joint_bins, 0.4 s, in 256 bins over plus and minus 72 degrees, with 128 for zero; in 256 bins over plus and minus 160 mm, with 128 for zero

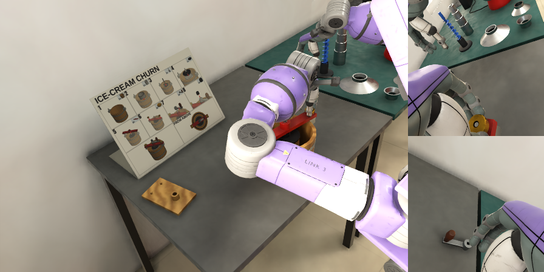R joints 136 47 -77 84 -115 86 -131, 661 -270 960, 0 0 -100, 97 -26 0, 47, tips 15 16 124, 24 77 125, 7 78 125, -10 40 66. L joints 144 28 -88 106 94 -60 22, 496 -59 941, 0 0 -100, -50 87 0, 19, tips 15 -31 123, 23 -65 125, 5 -65 125, -10 -43 56. Torso joints 249. Base. Camera -19 678 1557, 66 -44 -61, -64 -76 -14

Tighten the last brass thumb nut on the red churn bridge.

128 128 128 128 128 128 128 124 128 128 128 128 128 128 128 128 128 128 128 128 127 128 129 127 130 128 122 11 128 126 126 128 129 128 128 129 127 128 128 128 128 128 128 128
